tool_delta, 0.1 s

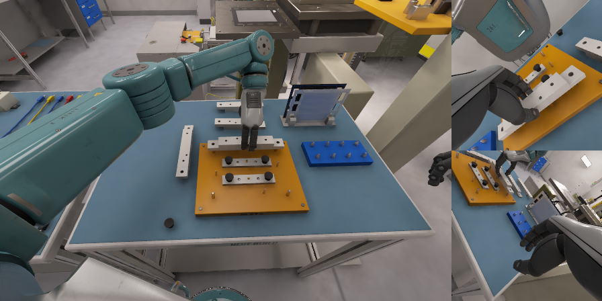R 417 308 168, -2 100 3, -45 -4 89, 29, tips 15 25 124, 23 68 125, 6 69 125. L 56 375 353, 0 100 -2, -4 2 100, 25, tips 15 -27 124, 24 -67 125, 6 -67 126. Base. Head 18 50. Camera 445, 0 77 64, 100 0 0

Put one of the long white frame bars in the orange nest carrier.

R500500500500500500501t500500500i500500500m500500500 L500500505500500500485t501481495i499509498m500510496 B500500500
